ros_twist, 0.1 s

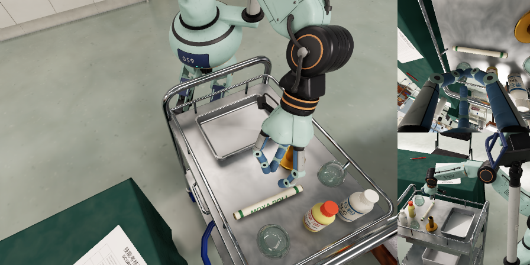R 543 410 922, 39 -5 -92, -22 97 -14, 21, tips 0 -8 147, 8 5 147, -33 19 147. Camera 795 378 1387, -51 -27 -82, -37 93 -8

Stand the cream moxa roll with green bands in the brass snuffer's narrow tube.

twist: {linear: {x: -0.052, y: 0.051, z: -0.154}, angular: {x: -1.09, y: -0.12, z: -0.25}}
gripper: {position: 0.020}
thumb: {thumb_x: 0.000, thumb_y: 0.000, thumb_z: 0.000}
index: {index_x: 0.000, index_y: 0.000, index_z: 0.000}
middle: {middle_x: 0.000, middle_y: 0.000, middle_z: 0.000}
